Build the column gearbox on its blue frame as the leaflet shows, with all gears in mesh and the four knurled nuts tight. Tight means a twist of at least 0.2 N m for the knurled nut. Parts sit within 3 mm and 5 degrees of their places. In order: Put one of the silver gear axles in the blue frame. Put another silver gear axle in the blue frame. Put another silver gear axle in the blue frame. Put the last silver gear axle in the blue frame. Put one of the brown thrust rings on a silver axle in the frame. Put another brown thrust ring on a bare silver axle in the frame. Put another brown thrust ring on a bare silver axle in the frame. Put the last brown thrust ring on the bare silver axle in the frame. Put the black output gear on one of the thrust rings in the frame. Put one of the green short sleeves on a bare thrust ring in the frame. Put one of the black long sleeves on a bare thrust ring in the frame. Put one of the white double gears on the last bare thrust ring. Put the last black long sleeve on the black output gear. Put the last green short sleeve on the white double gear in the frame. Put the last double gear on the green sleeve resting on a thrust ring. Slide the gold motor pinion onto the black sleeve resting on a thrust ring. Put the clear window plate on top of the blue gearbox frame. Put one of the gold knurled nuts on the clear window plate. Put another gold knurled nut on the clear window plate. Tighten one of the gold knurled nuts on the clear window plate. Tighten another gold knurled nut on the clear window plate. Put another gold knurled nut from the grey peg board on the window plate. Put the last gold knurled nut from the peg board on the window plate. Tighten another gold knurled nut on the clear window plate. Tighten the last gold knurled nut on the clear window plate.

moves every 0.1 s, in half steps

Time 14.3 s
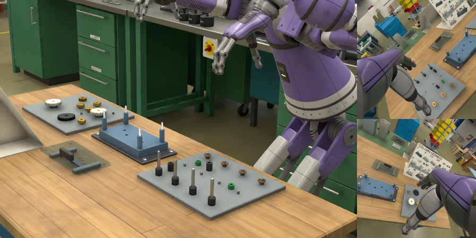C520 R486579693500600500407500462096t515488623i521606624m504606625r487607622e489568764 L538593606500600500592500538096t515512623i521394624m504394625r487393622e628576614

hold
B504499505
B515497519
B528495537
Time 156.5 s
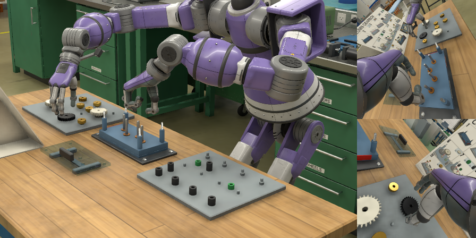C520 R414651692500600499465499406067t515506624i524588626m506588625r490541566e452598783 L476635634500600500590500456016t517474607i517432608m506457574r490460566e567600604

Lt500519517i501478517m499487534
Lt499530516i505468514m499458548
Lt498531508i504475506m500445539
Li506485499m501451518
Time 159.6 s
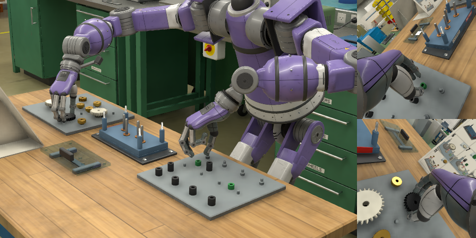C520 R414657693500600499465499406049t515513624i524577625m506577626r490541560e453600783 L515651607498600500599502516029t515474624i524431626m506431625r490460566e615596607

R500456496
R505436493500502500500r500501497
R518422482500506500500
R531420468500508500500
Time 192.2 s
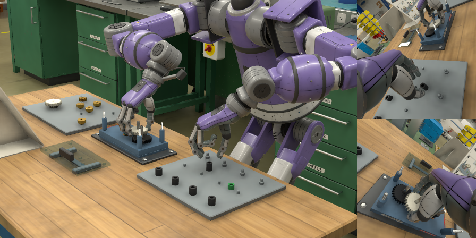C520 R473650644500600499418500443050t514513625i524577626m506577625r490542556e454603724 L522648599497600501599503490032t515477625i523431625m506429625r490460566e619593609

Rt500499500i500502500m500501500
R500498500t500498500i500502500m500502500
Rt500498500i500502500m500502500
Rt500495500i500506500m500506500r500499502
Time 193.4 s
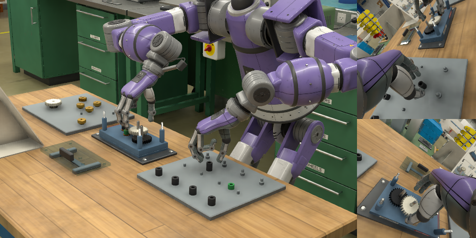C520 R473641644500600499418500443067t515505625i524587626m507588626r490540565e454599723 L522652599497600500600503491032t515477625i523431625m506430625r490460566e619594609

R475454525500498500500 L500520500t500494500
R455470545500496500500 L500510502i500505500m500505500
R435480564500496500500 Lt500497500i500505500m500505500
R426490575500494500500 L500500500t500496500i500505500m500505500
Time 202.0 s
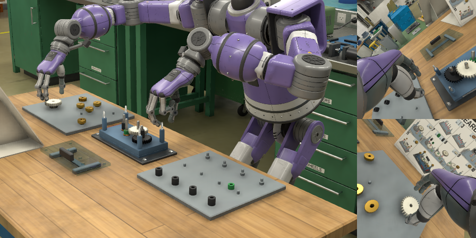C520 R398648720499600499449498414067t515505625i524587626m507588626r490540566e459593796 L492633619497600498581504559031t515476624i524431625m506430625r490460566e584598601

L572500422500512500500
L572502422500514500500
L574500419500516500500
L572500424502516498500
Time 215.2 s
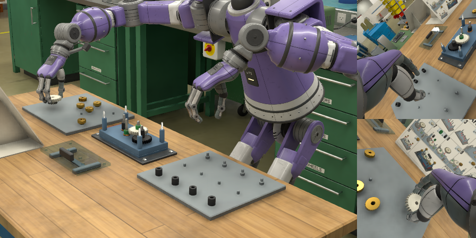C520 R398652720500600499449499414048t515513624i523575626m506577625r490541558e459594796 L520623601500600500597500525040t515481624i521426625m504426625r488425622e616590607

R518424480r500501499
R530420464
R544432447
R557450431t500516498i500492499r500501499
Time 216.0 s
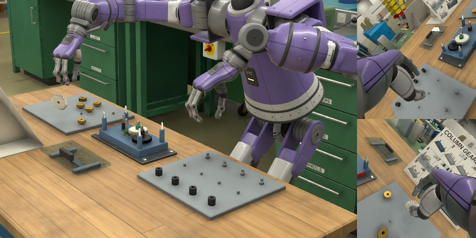C520 R419630696500600499449499414024t515528622i523566625m506569623r490543556e454591788 L520623601500600500597500525040t515481624i521426625m504426625r488425622e616590607

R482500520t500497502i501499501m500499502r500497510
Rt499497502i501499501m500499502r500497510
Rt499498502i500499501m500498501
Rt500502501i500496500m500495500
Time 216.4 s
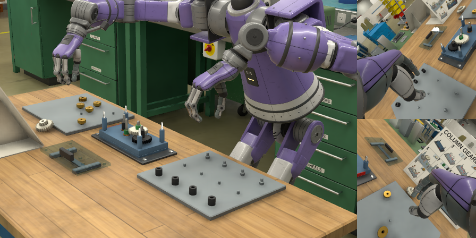C520 R416629698500600499449499414023t515527624i524563625m506566625r490540565e455591789 L519623601500600500597500525040t515481624i521426625m504426625r488425622e616590607

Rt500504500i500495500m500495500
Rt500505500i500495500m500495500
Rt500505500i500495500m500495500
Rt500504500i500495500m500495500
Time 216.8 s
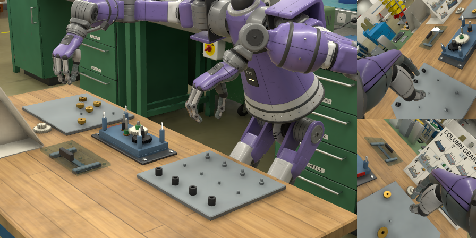C520 R416629698500600499449499414011t515532624i524557625m506559625r490540566e455591789 L520623601500600500597500525040t515481624i521426625m504426625r488425622e616590607

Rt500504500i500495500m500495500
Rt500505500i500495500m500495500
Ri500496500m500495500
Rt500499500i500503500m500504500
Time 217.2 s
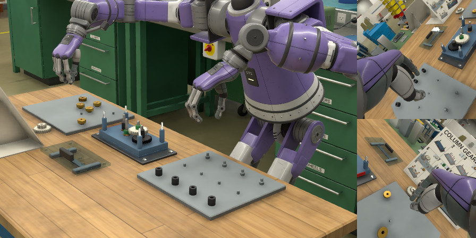C520 R416630698500600499449499414000t516538624i524552626m506553625r490540566e455591789 L520623601500600500597500525040t515481624i521426625m504426625r488425622e616590607

R495502494500498500500t499492500i500512500m500511500
R491504487500496500500t499486500i500517501m500517500
R481508474500490500500t500483500i500520500m500518500
R472512465500484502500
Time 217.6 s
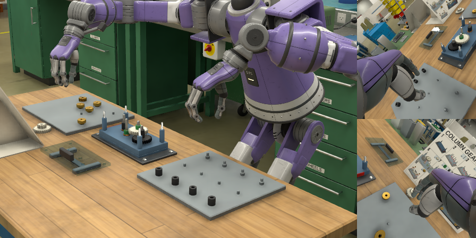C520 R414630695500600499452499412027t515526625i524567626m506568625r490540566e453591786 L520623601500600500597500525040t515481624i521426625m504426625r488425622e616590607

R463516452500480502500
R455518441500476500500
R455524437498474500500
R455532439498476502500
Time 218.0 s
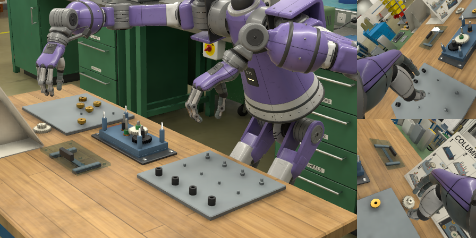C520 R405634684500600499468499405041t515519624i524575625m506575625r490540566e448594771 L520623601500600500597500525040t515481624i521426625m504426625r488425622e616590607

R460542448500480502500
R467552459500484502500
R481556476498490502500e497518458
R491554489498494502500
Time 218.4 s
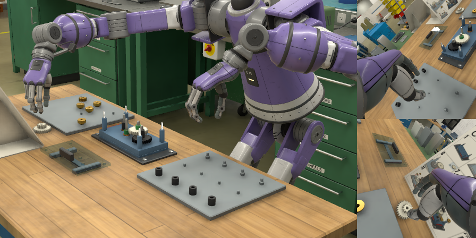C520 R399645675500600498480498402042t515518624i524575625m506575625r490540566e447599757 L520623601500600500597500525040t515481624i521426625m504426625r488425622e616590607

R496540496
R500526498
R500510500
hold
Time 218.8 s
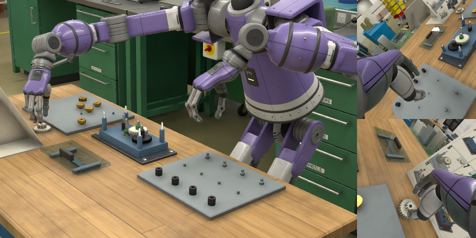C520 R398651674499600498481498402042t515518624i524575625m506575625r490540566e448601755 L520623601500600500597500525040t515481624i521426625m504426625r488425622e616590607

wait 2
Lt500503501i500496501m500499501r500501499
Lt500512502i501486502m500491502r500510496
Lt500520501i502479501m501481502r501527479
Lt501523499i502473498m502478501r502532459
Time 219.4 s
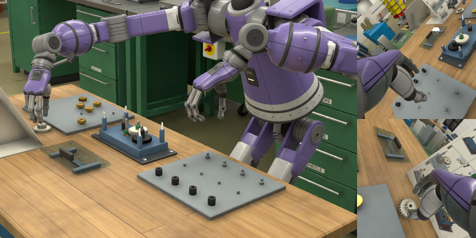C520 R398651674499600498481498402042t515518624i524575625m506575625r490540566e448601756 L520623601500600500597500525061t515491626i522413627m504417627r488437616e616590607

Lt501518498i502481497m502477499r502522454
Lt500514497m502485498r502509468
Lm501491498r501502487
Lr500501494
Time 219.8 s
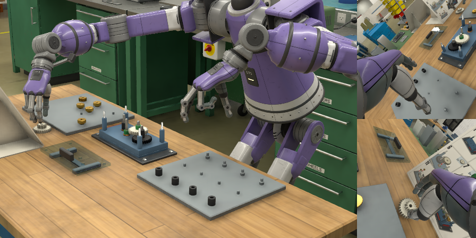C520 R398651674499600498481498402042t515518624i524575625m506575625r490540566e448601756 L520623601500600500597500525096t515511623i524395624m506395626r490460570e616590607

R500502500 Lr500499496
R500506502
R500512504
R500520504500498498500
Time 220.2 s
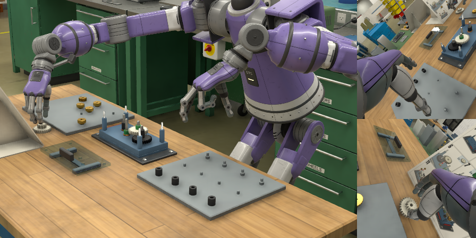C520 R398652675499600498481498402042t515518624i524575625m506575625r490540566e448602756 L520623601500600500597500525096t515513623i524395624m506394625r490459566e616590607

R500526502t500503500i500497500m500498500
R500526500t500506500i500495500m500495500
R500518502i500495500
R500508500t500505500i500495500m500495500
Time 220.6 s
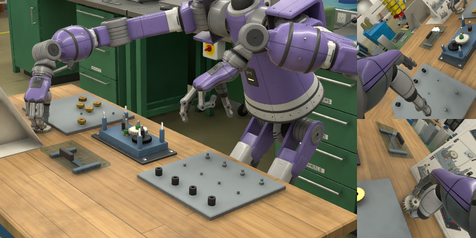C520 R398657675500600498482498402033t515523624i524571625m506571625r490540566e448604755 L520623601500600500597500525096t515513623i524395624m506394625r490459566e616590607

R500502500t500504500i500495500m500495500
Rt500504500i500495500m500495500
Rt500499500i500494500m500495500
Ri500497500m500500499
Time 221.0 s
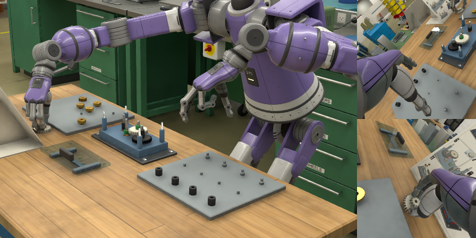C520 R398657675500600498482498402026t515525625i524565626m506567626r490540566e448605755 L520623601500600500597500525096t515513623i524395624m506394625r490459566e616590607

Rt500506499i499498499m500498499
Rt500511498i499499499m500498499r500500498
R500502500500502500500t500510498i499498499m500497499r500500497
Ri500497499m500496499
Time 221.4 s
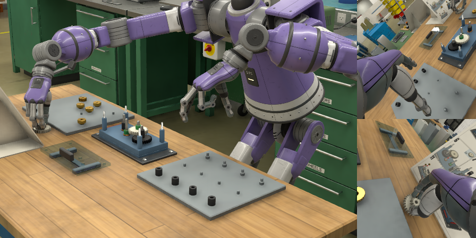C520 R398658675500600498481498402022t515529624i523564625m506566625r490540564e448605755 L520623601500600500597500525096t515513623i524395624m506394625r490459566e616590607

Rt500506499i500496499m500495499r500500497
Rt501507498i500495499r500500497
Rt501508498m500495498
Rt501510498m500494498r500501497
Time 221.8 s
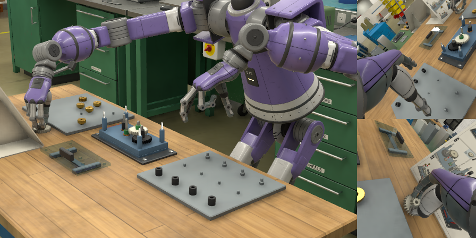C520 R398658675500600498481498402020t515529624i524562625m506566625r490540561e448605755 L520623601500600500597500525096t515513623i524395624m506394625r490459566e616590607

Rt500508498m500495498
hold
R500500500t500510498i499496499m500493498r500501498 Lt500498501i500502501m500503500
R500496500t500508498i499497499m500494498r500501498 L494496505502500502500t500492502i500508501m500508500
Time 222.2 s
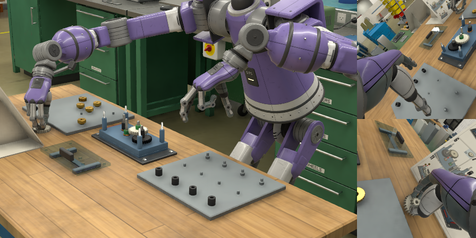C520 R398658675500600498481498402019t515530624i524561625m506565625r490542558e448605755 L519623601500600500597500525096t515512623i524396625m506395625r490459566e616590607

R500488500500500502500r500501498 L487488509504498504500t500488501i500511501m500512500
R500474500r500501498 L474476519509498507500t500488501i500512500m500512500
R500462500i500498500 L463466526511498509500t500489500i500510500m500511500
R502458502 L450456536516496514500t500497500i500501500m500502500r500500499
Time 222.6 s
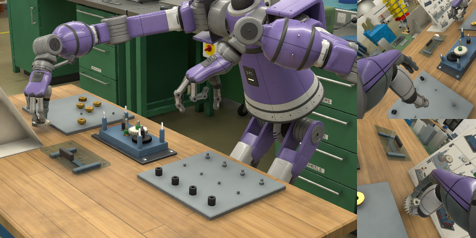C520 R398652675499600498481498402019t515530624i524562625m506565625r490543556e448603756 L513617606494600507596504526073t515497625i524410626m506409625r490459566e612591605

R508458503 L440448543522494520500i500501500m500501500
R519456508 L439444547524494521500t500499500m500501500
R532452513e498474534 L439444547525492523500t500493500i500504500m500505500
R540448514 L437446547525492525500t500499500i500501500m500502500
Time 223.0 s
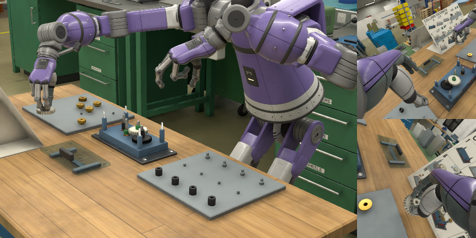C520 R403642677499600498481498402019t515530624i524562625m506565625r490543556e447598762 L499605616477594524593514533068t515494625i524411626m506412625r490459566e602592603

R544448515t501510497i499497498m500493497 L437446547525494527500t500499500m500501500
R544450515t501512497i499496498 L437446547523494528500t500494500i500503500m500504500r500500499e461502494
R544452515m499492497 L437446547523492528500t500499500i500499500m500501500r500500501
R540456516 L437446549523492528500t500494500i500503500m500504500r500500499
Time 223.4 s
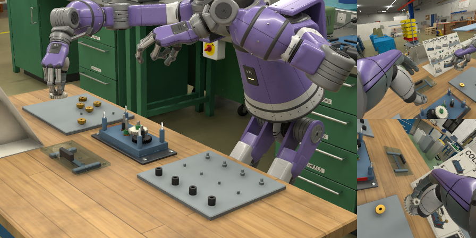C520 R413631680499600498481498402018t516530624i524561624m506565625r490543555e448593770 L484593627458582538587525542064t515492625i524412626m506414625r490459566e593593601

R534464514 L439448547521494526500t500503500i500499500m500498500r500500501
R523474508 L446454542515496523500
R515484504t500509498i499497500m500493498 L454460535512496519500i500499500
R506492501t499508498i499498500m500494498 L466472524509496511500
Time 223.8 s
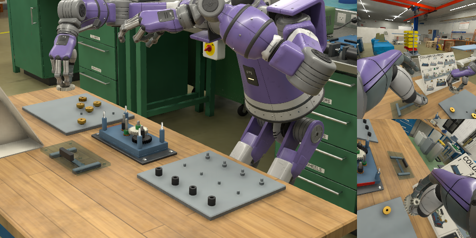C520 R417626682499600498481498402018t516530624i523561625m506565625r490543555e449591774 L473583636445570545582533547067t515494625i524412626m506412625r490459566e581595601

Rt499507498 L479482514505498508500
L491492507
Ri500498499
hold
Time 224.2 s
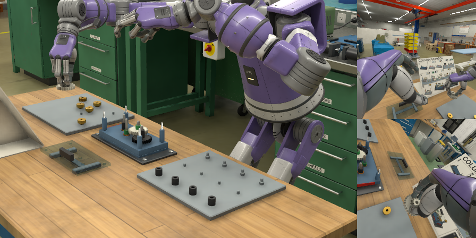C520 R417626682499600498481498402019t515530624i523561625m506565625r490543555e449591774 L471581637443568546581534548067t515494625i524412626m506412625r490459566e578595601

hold
R502500500500500498500
R502498498500500496500
R504496496499502492500
